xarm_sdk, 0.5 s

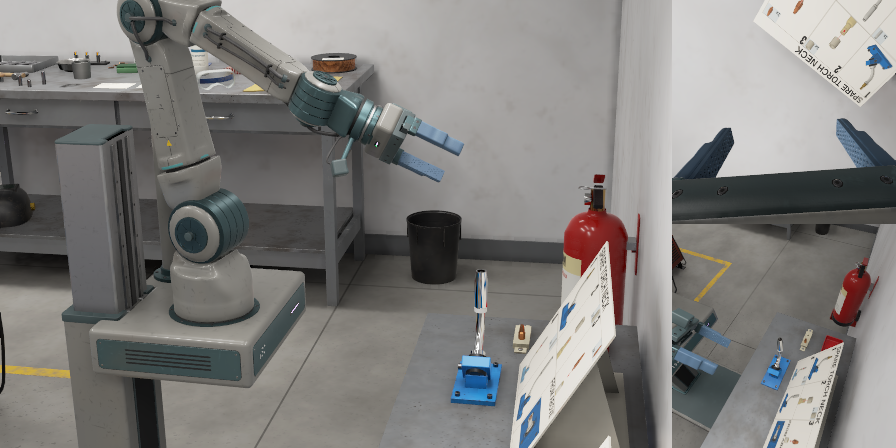R 494 -80 483, 89 10 -44, -36 74 -57, 110. Base. Camera 743 -1686 918, -24 92 -31, 97 25 -3
arm.set_servo_cartesian([493.6, -80.4, 483.4, -127.5, 44.0, -111.6])
arm.set_gripper_position(850)
base.move(0.0, 0.0, 0.0)

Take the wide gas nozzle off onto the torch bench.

arm.set_servo_cartesian([502.8, -14.1, 349.6, -136.4, -6.7, -77.6])
